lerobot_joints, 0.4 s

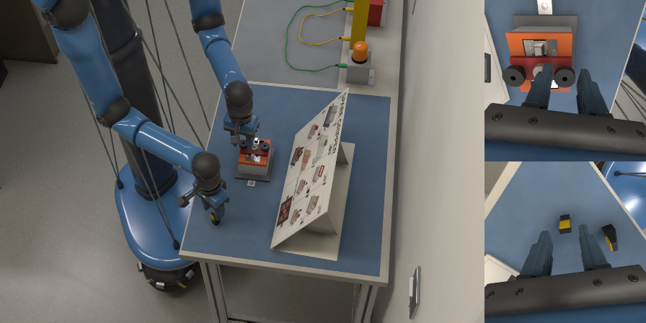R joints -6 1 92 0 -93 -80, 437 -179 75, 0 0 -100, -100 6 0, 38. L joints -32 -4 103 0 -99 142, 361 41 106, 0 0 -100, -94 -35 0, 36. Torso joints 818. Base. Camera 1196 -787 1682, -41 40 -82, 75 65 -6
{"right_j1.pos": -5.9, "right_j2.pos": 0.6, "right_j3.pos": 92.3, "right_j4.pos": -0.1, "right_j5.pos": -93.1, "right_j6.pos": -80.4, "right_grip.pos": 41, "left_j1.pos": -31.8, "left_j2.pos": -3.8, "left_j3.pos": 102.6, "left_j4.pos": 0.0, "left_j5.pos": -99.0, "left_j6.pos": 142.3, "left_grip.pos": 38, "t1.pos": 817.6, "forward.pos": 0.0, "left.pos": 0.0, "turn_left.pos": 0.0}

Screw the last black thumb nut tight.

{"right_j1.pos": -5.9, "right_j2.pos": 0.6, "right_j3.pos": 92.3, "right_j4.pos": -0.1, "right_j5.pos": -93.1, "right_j6.pos": -80.4, "right_grip.pos": 41, "left_j1.pos": -31.9, "left_j2.pos": -4.2, "left_j3.pos": 103.0, "left_j4.pos": 0.1, "left_j5.pos": -98.7, "left_j6.pos": 166.0, "left_grip.pos": 0, "t1.pos": 817.6, "forward.pos": 0.0, "left.pos": 0.0, "turn_left.pos": 0.0}
